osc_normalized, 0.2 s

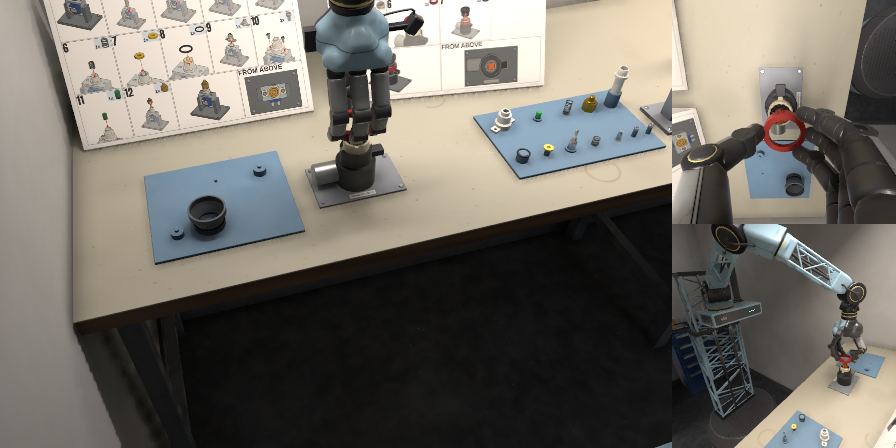R 792 159 139, -1 0 -100, -100 7 1, 52, tips 0 -38 175, 30 24 177, 0 38 179, -30 24 177. Base. Camera 87 403 693, 66 -21 -73, -30 -95 0

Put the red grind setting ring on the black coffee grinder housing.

[0.018, -0.055, -0.087, 0.008, -0.006, 0.061, 0.51, 0.000, 0.000, 0.000, 0.000, 0.000, 0.000, 0.000, 0.000, 0.000, 0.000, 0.000, 0.000, 0.000, 0.000, 0.000]
